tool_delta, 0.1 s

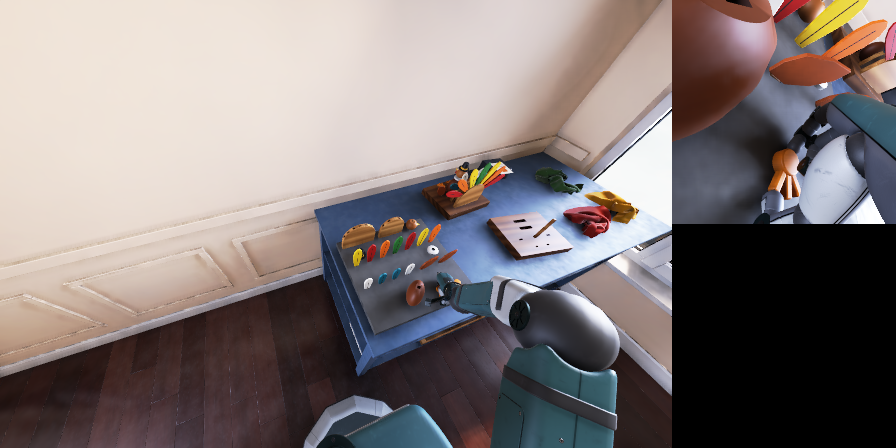R 401 830 352, 18 98 -3, 17 0 99, 27, tips 16 18 107, 16 76 107, 6 44 74. Base. Head 70 50. Camera 855, 0 77 64, 100 0 0

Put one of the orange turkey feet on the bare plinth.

R500499501500500500494t501504499i500495500m500499500 B500500500
